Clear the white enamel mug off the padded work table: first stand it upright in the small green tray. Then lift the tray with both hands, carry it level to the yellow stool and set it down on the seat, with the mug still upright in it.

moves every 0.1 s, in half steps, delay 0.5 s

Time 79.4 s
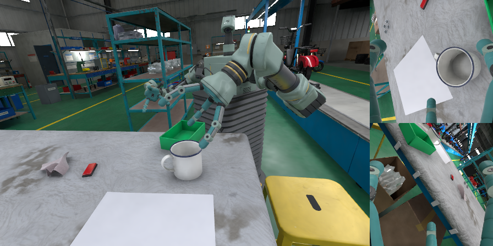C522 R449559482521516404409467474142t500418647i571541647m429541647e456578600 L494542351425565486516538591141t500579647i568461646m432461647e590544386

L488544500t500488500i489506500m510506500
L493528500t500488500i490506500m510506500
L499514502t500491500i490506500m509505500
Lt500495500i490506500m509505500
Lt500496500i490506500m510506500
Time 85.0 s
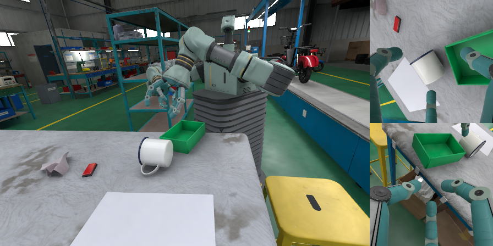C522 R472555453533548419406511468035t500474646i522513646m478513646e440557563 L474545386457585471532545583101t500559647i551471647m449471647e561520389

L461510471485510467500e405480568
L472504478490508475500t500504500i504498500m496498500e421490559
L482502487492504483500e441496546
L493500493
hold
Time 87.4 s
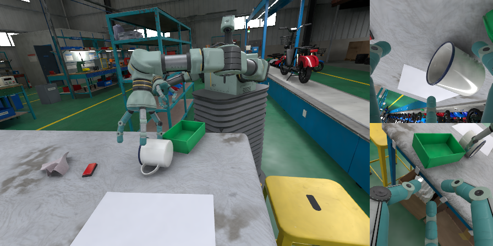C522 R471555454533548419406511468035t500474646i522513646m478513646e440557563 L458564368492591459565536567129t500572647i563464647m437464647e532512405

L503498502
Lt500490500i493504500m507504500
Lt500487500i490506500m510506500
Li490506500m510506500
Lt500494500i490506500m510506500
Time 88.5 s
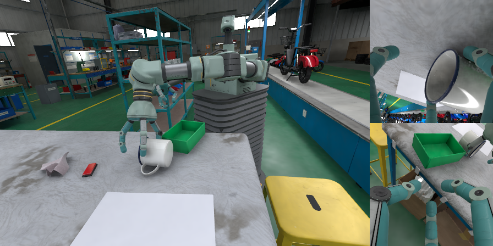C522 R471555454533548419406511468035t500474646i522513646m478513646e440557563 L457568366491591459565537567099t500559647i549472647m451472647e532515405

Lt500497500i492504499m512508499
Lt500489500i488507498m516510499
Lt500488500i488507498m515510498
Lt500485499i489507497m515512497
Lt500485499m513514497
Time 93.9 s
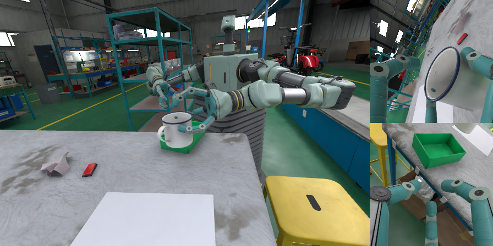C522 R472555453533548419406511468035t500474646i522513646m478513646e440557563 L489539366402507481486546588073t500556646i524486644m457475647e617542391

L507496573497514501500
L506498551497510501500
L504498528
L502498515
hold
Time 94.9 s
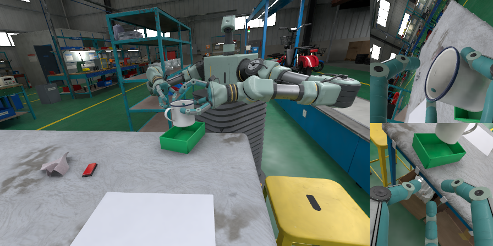C522 R472555453533548419406511468035t500474646i522513646m478513646e440557563 L492539398400507502505549587073t500556646i524486644m457475647e621541392

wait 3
L502506504
L502516504
L501532503
L502546501
L502558501e499550509
L502562501e500558512
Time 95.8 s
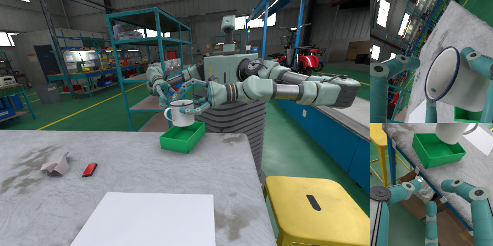C522 R472555453533548419406511468035t500474646i522513646m478513646e440557563 L492539398400507502505549587073t500556646i524486644m457475647e621542392

L502554501e497556512
L502542501e496542510
L501528503e497532508
L502516504t501489500m510510499e497520505
Lt500496500m503504500
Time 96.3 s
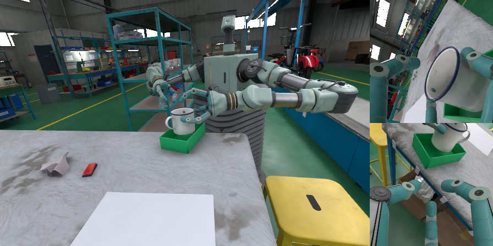C522 R472555453533548419406511468035t500474646i522513646m478513646e440557563 L492550398400507502505549587073t500556646i524486644m457475647e621549394

L502498504t500501500i501500500m499500500
Lt500503500i502499500m498500500
Lt500504500i503498500m498499500
Lt500504500i504497500m497499500
Lt500511500i520488502m490494500
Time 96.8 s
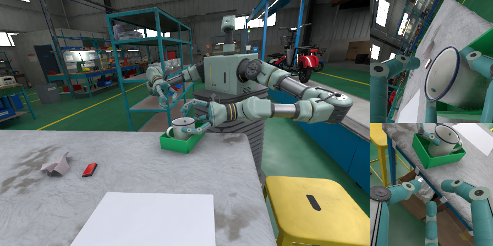C522 R472555453533548419406511468035t500474646i522513646m478513646e440557563 L492557397400506502505549587073t500556646i524486644m457474647e621556395

Lt500515500i532481503m484491500
L501496503i531482502
hold
Lt500499500
Lt500497500
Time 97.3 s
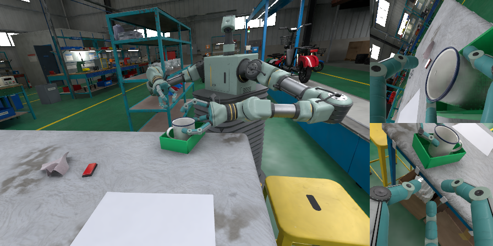C522 R472555453533548419406511468035t500474646i522513646m478513646e440557563 L492556397400506502505549587085t500562647i530483644m452472647e621556395

Lt500497500i502499500
hold
L502490504t500502500i503498500m498499500
L502480504
L502464504501498498500t500507500i506497500m494497500
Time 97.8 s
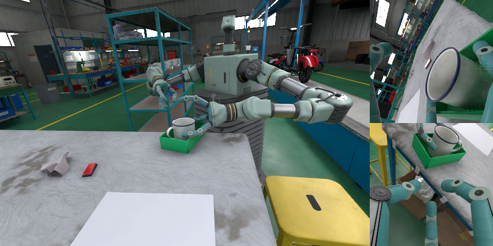C522 R472555453533548419406511468035t500474646i522513646m478513646e440557563 L492556397400506502505549587126t500571647i561465646m438464647e621556395

L501450503502498497500t500502500i502499500m498499500
L501446503505494492500t500508500i507496500m493496500
L499448502510492485500
L498462503514486478500t500505500
L498474503517484473500
L498486503519482469500
L498490503520480468500
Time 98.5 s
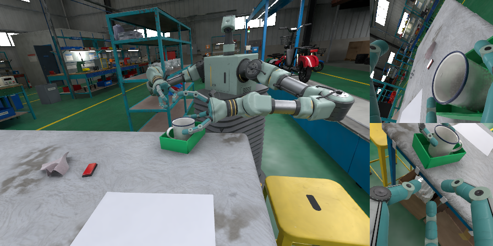C522 R472555453533548419406511468035t500474646i522513646m478513646e440557563 L492550397400508501505549587137t500576647i566462646m434462647e620551394

L496492502520480465500
L496492502520480465500
L497492501520480465500
L496492502520478465500
L496492502520478465500
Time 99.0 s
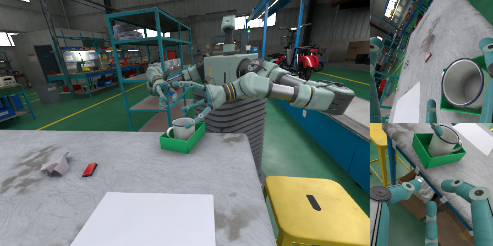C522 R472555453533548419406511468035t500474646i522513646m478513646e440557563 L491545397404526492503537593142t500582647i571459646m429459647e614547391

L494492501521478466500
L496492500521480466500
L496492500521480466500
L497492501520480465500
L496492502520478465500
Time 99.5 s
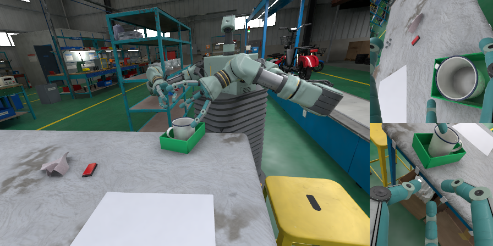C522 R472555453533548419406511468035t500474646i522513646m478513646e440557563 L491544396416552484495523597142t500582647i571459646m429459647e599543387

L496490500520478465500
L496492500520478465500
L496492500518480467500
R503498499501500498500 L496492500518480467500
R511496490505500496500 L494492499520480468500
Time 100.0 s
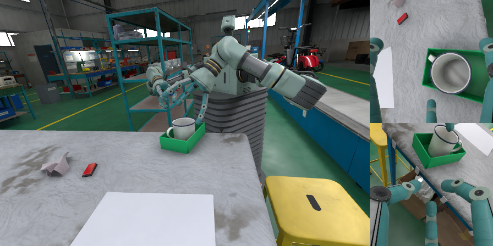C522 R472555453533548419406511468035t500474646i522513646m478513646e440557563 L490544395433572482486511598142t500582647i571459646m429459647e587536385

R521492478510500492500 L494492499521478466500
R535490458517500487500e500476432 L494494499521478466500
R552488440523500482500 L494494499518480467500
R563484426530502479500 L495494497518480467500
R568484418534502476500 L497494498518480467500
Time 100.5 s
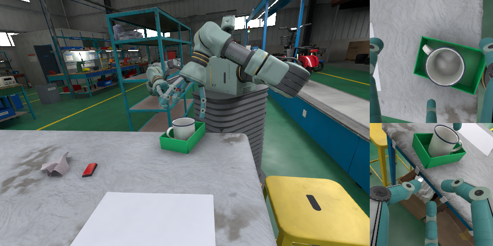C522 R472555453533548419406512468035t500474646i522513646m478513646e440556562 L489544395459590486470501595142t500582647i571459646m429459647e571523387

R570482414535504475500 L497492498519480469500
R570484414535504475500 L496494500517482473500e452456527
R566484421532504475500 L497494501513486480500
R561486429530502479500 L499494502507490485500
R547488447522502483500
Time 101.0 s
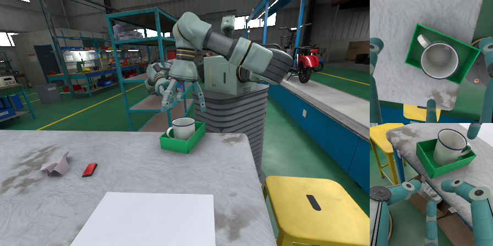C522 R481553442540556427408528472035t500474646i522513646m478513646e440547543 L489543394485599497455496589142t500582647i571459646m429459647e560513391

R532490464515502488500 L501496503
R516492482
L500498504500500500500
R503496502500500500500
hold
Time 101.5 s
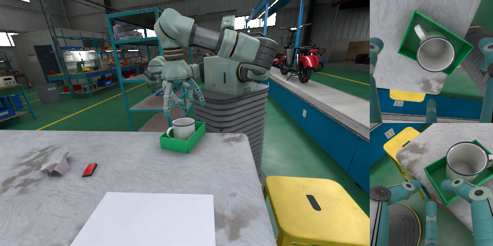C522 R495551424550565442415551484035t500474646i522513646m478513646e449535520 L488543394502600507444496583142t500582647i571459646m429459647e553506395

hold
R501506503 L502508501
R499518502 L502524501
R499538502 L499550502
R499554502e504550500 L498570503
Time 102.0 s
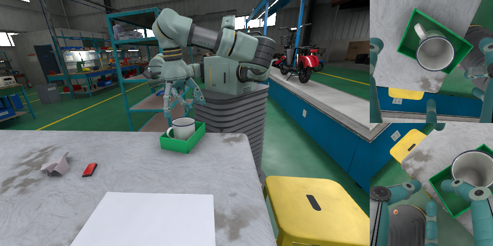C522 R499550420552565445417555487035t500474646i522513646m478513646e451534517 L488543394503600507444496583142t500582647i571459646m429459647e553506395

R499566502 L498586503
R499568502 L499588502
R500564504 L501584503
R500556504t500504500i497498500m503498500 L501574503500500500500t500495500i496502500m504502500
R501540506i496498500m504498500 L502556504i495503500m505503500
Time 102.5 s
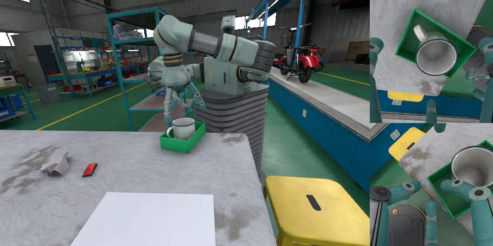C522 R498556420552565445417555487035t500474646i522513646m478513646e451538517 L488550394503600507444496583142t500582647i571459646m429459647e553512393

R501524503t500505500i496498500m504498500 L501536503t500495500
R502510501t500505500i496498500m504498500 L501516503t500496500i496503500m503502499
R500502500t500505500i496498500m504498500 Li496503500m503502500
R500500500t500505500i496498500m504498500 Lt500497500i495503500m504502500
R498498499t500505500i496497500m504497500 Lt500498500i496502500m504502500
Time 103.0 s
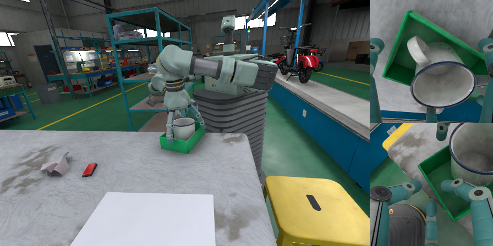C522 R498569420552565445417555487033t500476646i521512647m479512647e451547519 L488567394503600507444496583142t500579647i569460647m431460647e554522391

Rt500505500i496497500m504497500 Lt500497500i496502500m504502500
Rt500505500i496497500m504497500 Lt500497500i499500500m504502500
Rt500505500i495498500m505498500 Lt500501500m500501500
Rt500505500i495498500m505498500 Lt500495502i491505502m507505502
Rt500505500i495497500m505498500 Lt500489502i483510502m515509502
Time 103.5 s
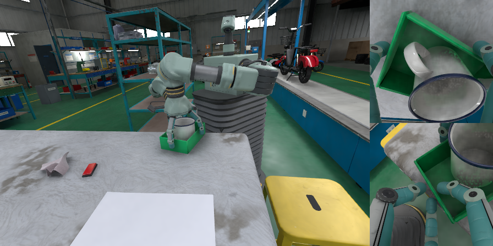C522 R498571419552565445417555487018t500484646i515509647m485509647e452550519 L488571394503600507444496583128t500573647i562465647m438464647e555525391

Rt500505500i500500499m505497500 Lt500483502i477513502m521512502
Rt500506499m506497499
Rt500504498i493496497m505497497 L502496504m520512502
R502490501t500509495i486492493m511494493 L502488504
R502478501t500513492i480488489m516491488 L502478504t500486502m519513502
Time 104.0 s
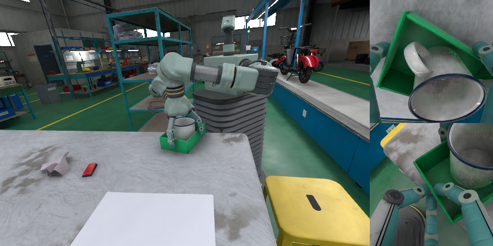C522 R498571419552565445417555487007t500490647i511506648m490505647e452550518 L488571393503600507444496583124t500572647i560465647m440465647e555525391

R501462503t500515491i479488486m518491487 L502462504
R500450504 L501450506
R500452504m517492489 L501452506
R499462502 L502462504
R499476502 L502476504
hold
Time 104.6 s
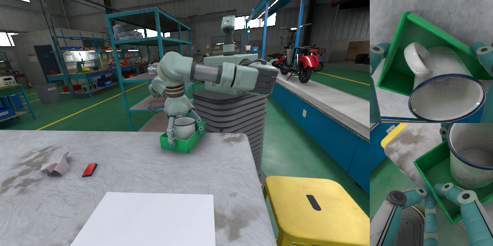C522 R498569419552565445417555487001t500492647i510506647m493502646e452548518 L488569393503600507444496583122t500571647i559466647m441465647e555523391

hold
hold
R506496506 L508496505
R515498507498500499500 L519496507500498500500
R530498512497496501500 L539498510500494500500
